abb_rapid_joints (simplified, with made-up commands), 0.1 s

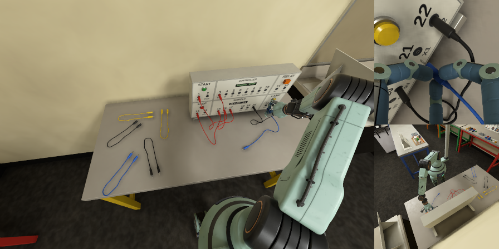R joints 45 60 80 78 31 68, 567 -422 63, 64 1 -77, -77 0 -64, 10, tips 0 -14 130, 11 5 132, -12 6 132. Torso joints 320. Base. Head -9 54. Camera 39 199 762, 58 -9 -81, -15 -99 0
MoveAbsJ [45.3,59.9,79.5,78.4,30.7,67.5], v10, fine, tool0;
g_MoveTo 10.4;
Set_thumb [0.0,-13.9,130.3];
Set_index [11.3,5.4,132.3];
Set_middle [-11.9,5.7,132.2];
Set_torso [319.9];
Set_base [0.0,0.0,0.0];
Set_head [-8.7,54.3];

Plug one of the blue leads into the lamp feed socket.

MoveAbsJ [43.9,60.5,75.7,65.8,29.0,80.9], v600, fine, tool0;
g_MoveTo 0.0;
Set_thumb [0.0,-14.9,131.3];
Set_index [3.3,4.9,127.5];
Set_middle [-4.1,4.4,127.4];
Set_base [0.2,0.0,0.0];
Set_head [-8.5,54.3];
